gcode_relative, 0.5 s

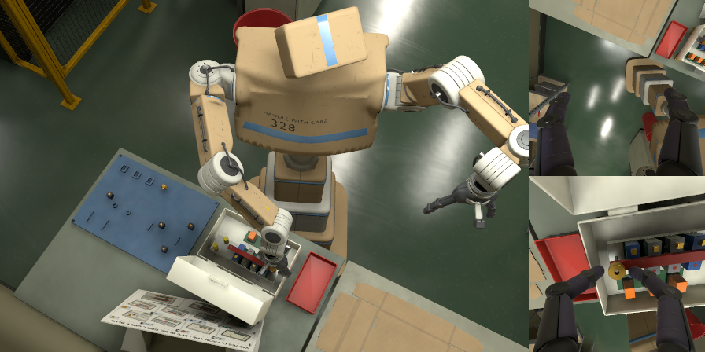R 432 -66 110, 0 0 -100, -56 -83 0, 33, tips 0 -25 145, 0 25 146. L 378 375 517, 0 0 -100, 0 -100 0, 126, tips 0 75 146, 0 -74 147. Base. Camera 882 -37 1718, -43 -5 -90, -8 100 -1

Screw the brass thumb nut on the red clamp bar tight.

T1 G91 G1 X-0.2 Y-0.8 Z0.7 A0.5 B0.2 C57.2 S31.7
T1 M100 (thumb) 0.0 2.3 0.0
T1 M100 (index) 0.0 -3.0 0.0
T2 G91 G1 X0.0 Y-0.3 Z0.1
